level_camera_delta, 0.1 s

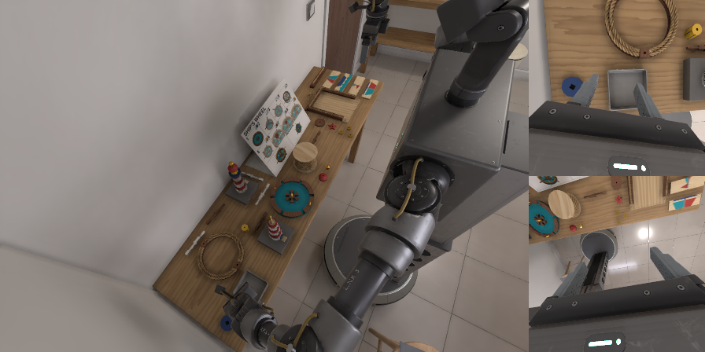R 307 615 910, 0 100 0, 49 0 87, 110. L -241 1003 136, -35 87 35, 71 0 71, 63. Base. Camera 1118, -12 84 53, 99 14 0

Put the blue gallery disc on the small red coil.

R500500500 L479521468501480502503 B500500500
